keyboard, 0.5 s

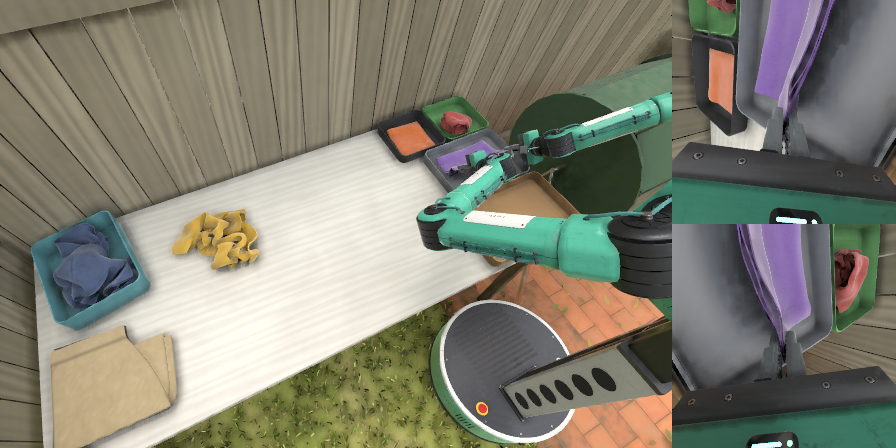R 671 986 956, -35 74 57, -33 -67 67, 6. L 477 985 862, -23 74 63, 33 67 -67, 5. Base. Camera 1067, 2 85 53, 100 -2 0

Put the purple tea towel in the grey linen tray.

R> d10 f35 s23 k7 l3 x3 L> d11 f36 s23 k7 l3 x1
